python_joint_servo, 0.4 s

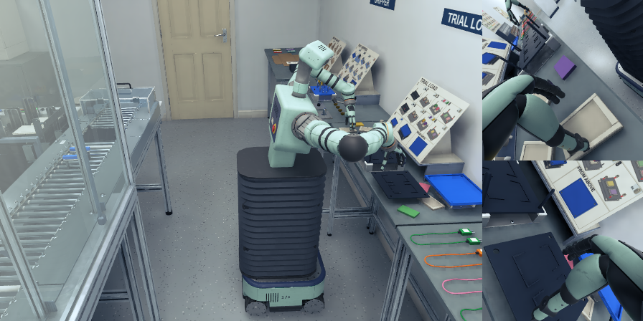R joints 52 101 -43 139 88 -59 60, 410 -259 114, -1 0 -100, 92 39 -1, 81, tips 13 -10 103, 18 89 104, 3 90 105. L joints 88 98 -103 103 161 -62 -76, 417 361 37, 1 -2 -100, -7 100 -2, 67, tips 13 1 105, 18 -79 105, 3 -79 105. Torso joints 210. Base. Camera -231 -1599 877, 1 88 -47, 100 -3 -3
right.servo_j([0.911, 1.761, -0.744, 2.431, 1.533, -1.027, 1.040])
right.gripper.move(0.081)
right.move_thumb(0.013, -0.010, 0.103)
right.move_index(0.018, 0.089, 0.104)
right.move_middle(0.003, 0.090, 0.105)
left.servo_j([1.535, 1.702, -1.796, 1.793, 2.818, -1.074, -1.325])
left.gripper.move(0.067)
left.move_thumb(0.013, 0.001, 0.105)
left.move_index(0.018, -0.079, 0.105)
left.move_middle(0.003, -0.079, 0.105)
torso.move(0.210)
base.move(0.000, 0.000, 0.000)

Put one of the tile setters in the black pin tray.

right.servo_j([0.911, 1.760, -0.745, 2.432, 1.533, -1.029, 1.041])
right.move_middle(0.003, 0.089, 0.105)
left.servo_j([1.513, 1.689, -1.791, 1.743, 2.849, -1.142, -1.377])
left.gripper.move(0.068)
left.move_thumb(0.013, 0.001, 0.104)
